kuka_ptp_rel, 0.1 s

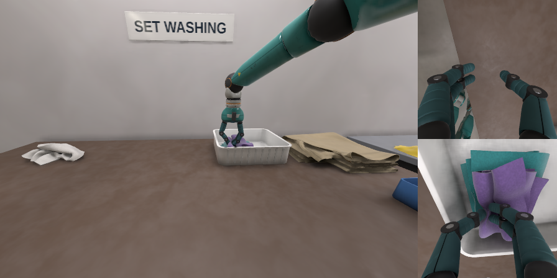R joints 89 67 -112 54 -57 64 -51, 530 -508 68, 0 0 -100, -69 -72 0, 4, tips 0 -11 145, 12 10 146, -12 10 146. L joints 112 56 -109 73 -70 66 -16, 604 258 217, 20 3 -98, 64 -76 11, 44, tips 0 31 145, 12 -30 147, -12 -30 147. Torso joints 485. Base. Head -42 20. Camera 177 -62 283, 70 -63 -34, -67 -74 0

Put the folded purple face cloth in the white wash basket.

R: PTP_REL {A1 -0.07, A2 -0.19, A3 0.04, A4 -0.17, A5 0.02, A6 0.00, A7 0.03}
R: GRIP(12.9)
R: SET_thumb({thumb_x 0.0, thumb_y -2.7, thumb_z 0.7})
R: SET_index({index_x 0.0, index_y 2.6, index_z 0.5})
R: SET_middle({middle_x 0.0, middle_y 2.8, middle_z 0.6})
L: GRIP(44.4)
